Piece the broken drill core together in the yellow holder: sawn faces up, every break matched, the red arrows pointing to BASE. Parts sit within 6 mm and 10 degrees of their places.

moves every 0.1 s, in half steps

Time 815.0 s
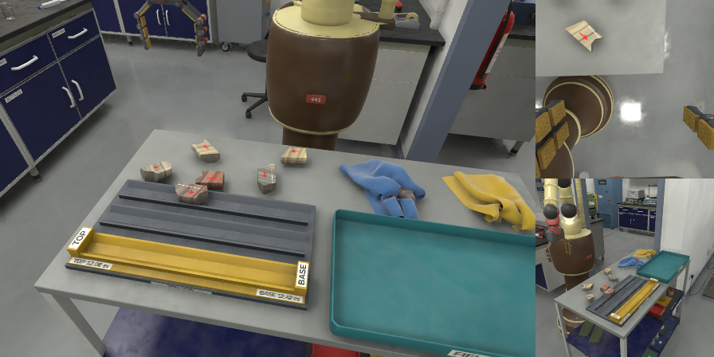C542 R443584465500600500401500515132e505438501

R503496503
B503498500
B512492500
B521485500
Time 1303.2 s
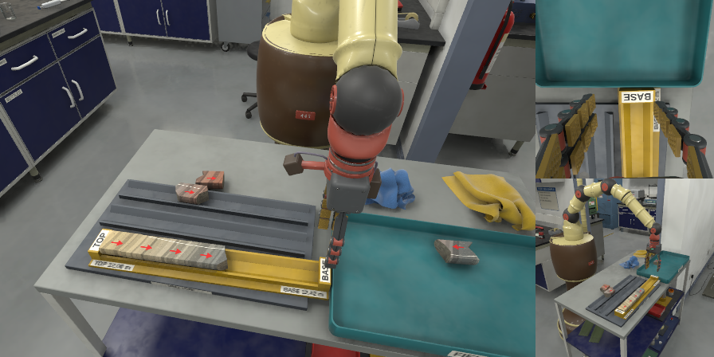C542 R531620340501600502487502401072e535488425

R478530477
R489516491
hold
hold
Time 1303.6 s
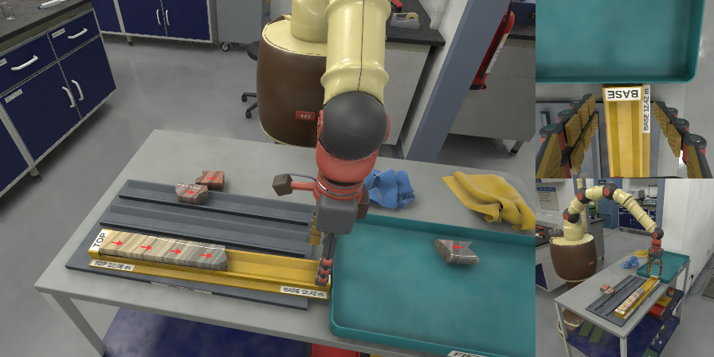C542 R528625337501600501487501401072e533493422

hold
R498514506498500499503
R496530507
R497538510500500500500
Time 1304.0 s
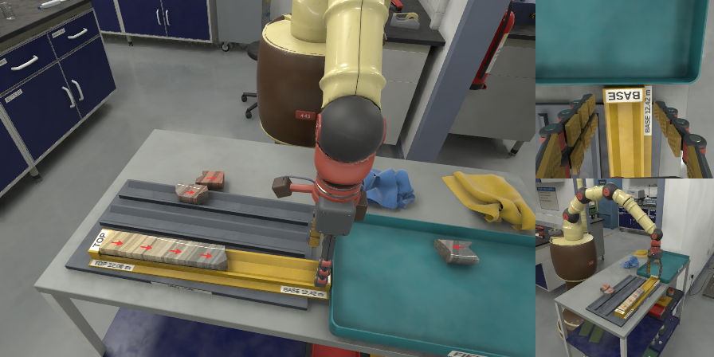C542 R528627337501600500487500401072e533495421

R499532504
R501528506500500500496
R499522504
R499512504
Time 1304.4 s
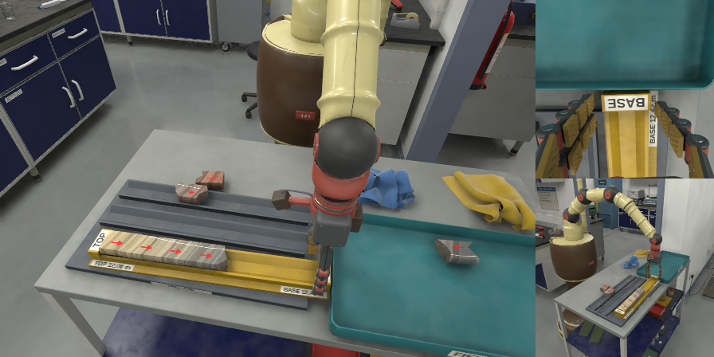C542 R528635338501600501487501401075e533499420

R499502502500500500505
R499496502
hold
hold
hold
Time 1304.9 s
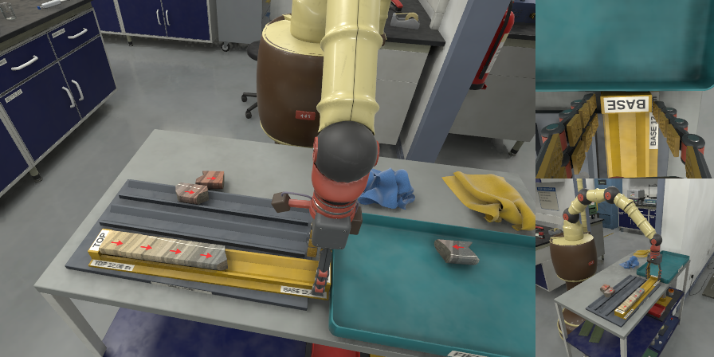C542 R528635338501600501487501401070e533500420

R499496502498500499460
R499496502498500499460
R497496503500500500460
R499496504500500500460
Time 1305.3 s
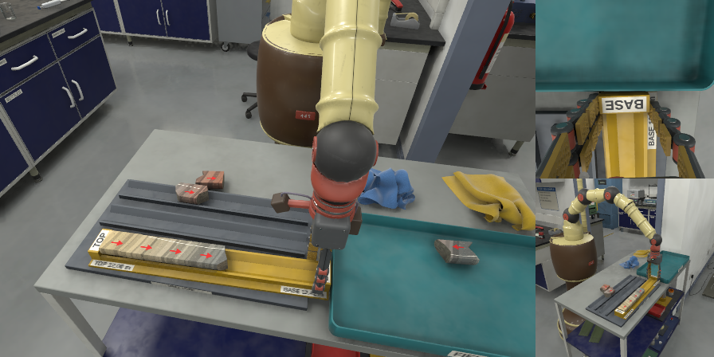C542 R528635337501600500487500401058e533499420

R499496507500500500490
R499496507500500500490
R499496507500500500490
hold
hold
